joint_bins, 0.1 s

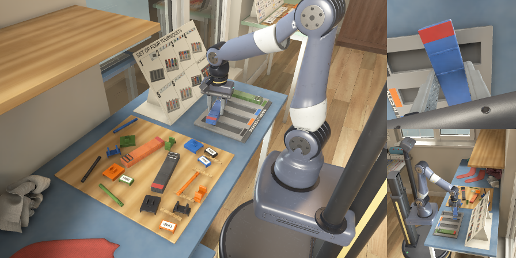R joints 17 14 104 0 61 72, 387 -100 70, 0 0 -100, 100 2 0, 37. Torso joints 325. Base. Camera 138 769 698, 28 -73 -63, -93 -37 0

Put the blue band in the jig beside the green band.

135 128 128 129 128 147 1 128 128 128 128
